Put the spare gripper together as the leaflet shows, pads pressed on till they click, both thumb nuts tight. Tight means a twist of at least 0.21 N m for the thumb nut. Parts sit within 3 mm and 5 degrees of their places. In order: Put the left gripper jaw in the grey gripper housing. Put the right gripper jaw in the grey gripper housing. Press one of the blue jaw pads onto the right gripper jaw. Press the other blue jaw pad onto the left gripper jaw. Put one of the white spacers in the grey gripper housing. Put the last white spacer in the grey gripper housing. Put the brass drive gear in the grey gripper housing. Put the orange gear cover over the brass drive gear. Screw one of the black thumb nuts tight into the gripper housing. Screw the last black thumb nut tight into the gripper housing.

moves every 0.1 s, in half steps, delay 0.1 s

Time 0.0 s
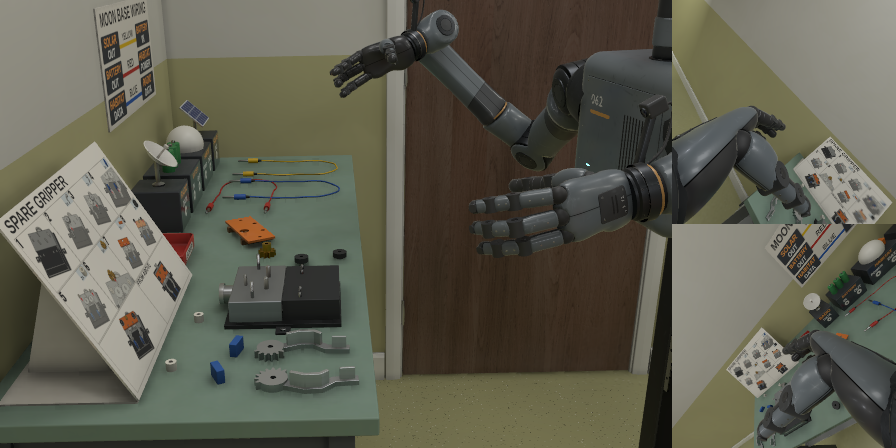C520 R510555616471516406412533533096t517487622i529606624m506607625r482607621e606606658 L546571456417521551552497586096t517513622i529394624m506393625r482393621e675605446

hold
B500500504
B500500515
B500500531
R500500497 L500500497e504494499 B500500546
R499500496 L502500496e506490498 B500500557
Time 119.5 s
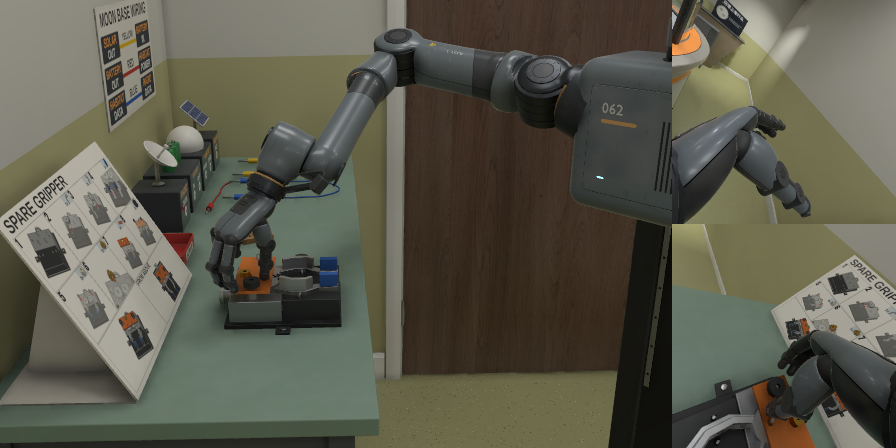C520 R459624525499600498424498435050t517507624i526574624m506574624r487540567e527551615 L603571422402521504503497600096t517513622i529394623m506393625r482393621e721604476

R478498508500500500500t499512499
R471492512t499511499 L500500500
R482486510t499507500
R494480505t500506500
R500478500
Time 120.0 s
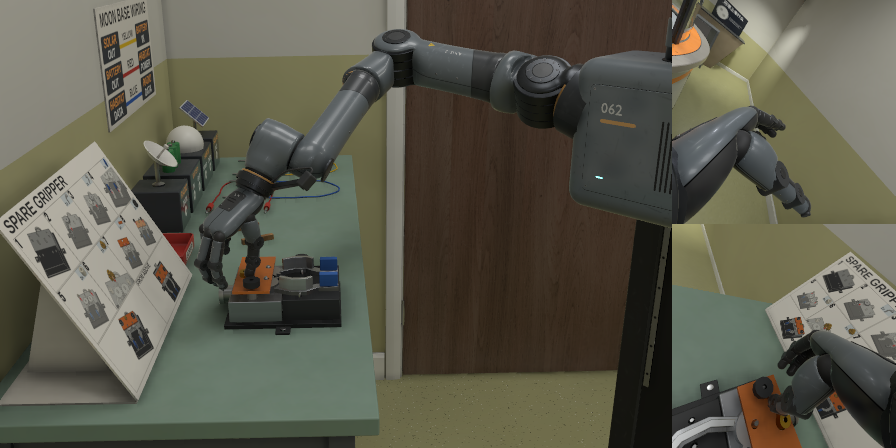C520 R454622527499600498424498435039t517519623i526574624m506574624r487540567e526551614 L603571422402522504503497600096t517513622i529394623m506393625r482393621e721604476

R507482496500486500500t500501500
R515490496502458499500t500499500
R520498499502436499500
R523500499500426500500e494496490
R526500497500422500500e489506483
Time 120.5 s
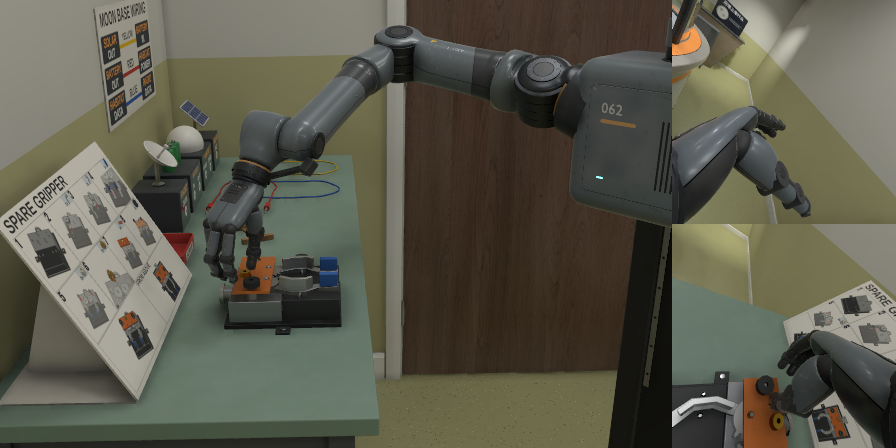C520 R458620527500600499451499413037t517520624i526574624m506574624r487540567e526549614 L603571422402521504503497600096t517513622i529394623m506393625r482393621e721604476

R526498494500426500500e485524482
R517508496499454498500e488522486
R506520501499482498500
R498524501
R500522500
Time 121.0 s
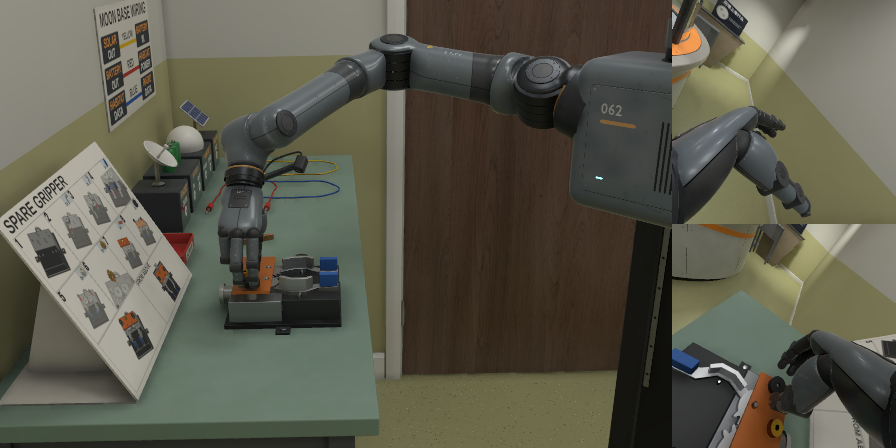C520 R462622526499600498491498400038t517520624i526574624m506574624r487540567e524552611 L603571422402522504503497600096t517513622i529394623m506393625r482393621e721605476

R501514502
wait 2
R500500500
Rt500503500i500498500m500498500
Rt500505500i500496500m500495500
Ri500496500
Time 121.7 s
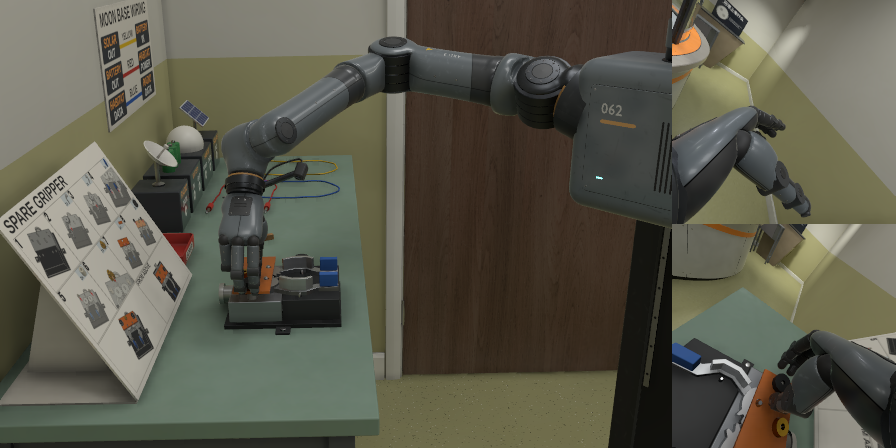C520 R462624526499600498491498400036t517521624i526573624m506573624r487540567e524553610 L603571422402522504503497600096t517513622i529394623m506393625r482393621e721605476

Rt500504500i500496500m500495500
Rt500504500i500496500m500495500
Rt500504500i500496500m500495500
Rt500499500i500496500m500495500
Ri500496500m500495500
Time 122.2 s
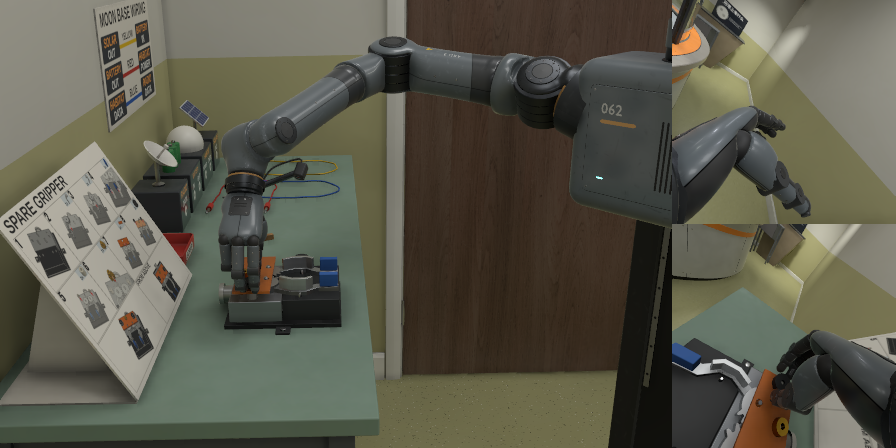C520 R462624526499600499491498400025t517525624i525567624m506565624r487540567e524553610 L603571422402521504503497600096t517513622i529394623m506393625r482393621e721605476

Ri500496500m500501500
Ri500496500m500501500
Ri500496500
Rt500506499i500498499m500497499
Rt501515497i500495498m500493498r500500498
Ri500495498r500500497
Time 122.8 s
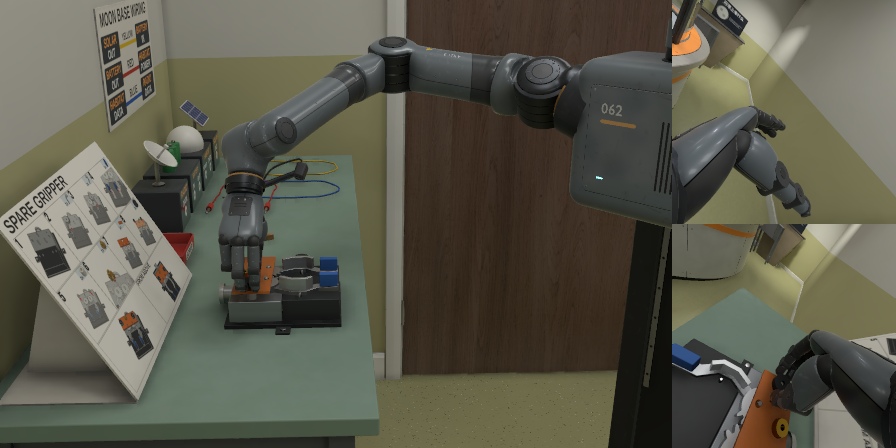C520 R462624526499600498491498400022t517525624i525562625m506564625r487540567e523553610 L603571422402521504503497600096t517513622i529394623m506393625r482393621e721605476

R500500500500506500500t502515496i499494498m500494497
R500500500502530499500t502516496i499492498m500492497r500500497
R498500501503554500500t502519494i499490497m500491496r500500497
R498500501501566502500t503519494
R498500501498568501500t505522493i499488496m500490496r500500497
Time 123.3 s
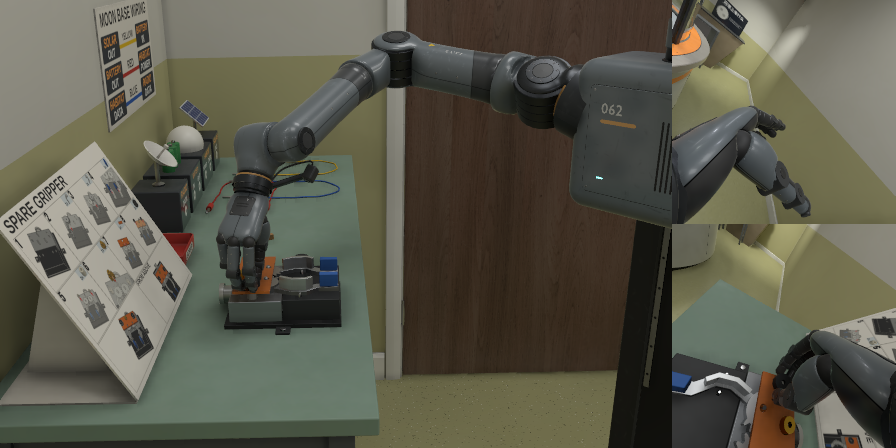C520 R462624526500600500465500406019t515527623i525562624m506563624r487541562e525551613 L603571422402521504503497600096t517513622i529394623m506393625r482393621e721605476

R498500501497566500500t506525492i499487495m500488495
R500500500498566501500t507526491i499486495m500487494r500501497
R499500498500572500500e499520506
R500500500500590500500t509526491r500501498
R498498501498590501500r500501498
